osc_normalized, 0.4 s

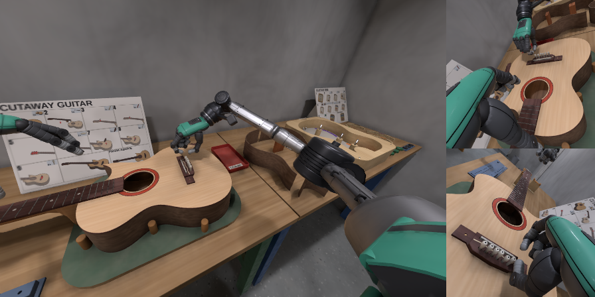R 575 -132 1002, 0 25 -97, 0 97 25, 7, tips 17 31 107, 18 63 108, 7 43 74, -10 41 66, -22 40 59. L 483 154 1102, -6 -27 -96, -53 82 -20, 96, tips 15 12 123, 21 -106 124, 4 -106 125, -13 -107 122, -28 -104 102. Base. Camera 145 -42 1303, 74 -41 -54, -45 -89 6

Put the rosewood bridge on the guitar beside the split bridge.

[-0.024, -0.002, 0.167, -0.038, 0.018, -0.134, 0.86, 0.000, 0.000, 0.000, 0.000, 0.000, 0.000, 0.000, 0.000, 0.000, 0.000, 0.000, 0.000, 0.005, -0.007, 0.010, 0.000, 0.000, 0.000, 0.000, 0.000, 0.000, -1.00, 0.000, 0.000, 0.000, 0.000, 0.000, 0.000, 0.000, 0.000, 0.000, 0.000, 0.000, 0.000, 0.000, 0.000, 0.000, 0.000, 0.000, 0.000]
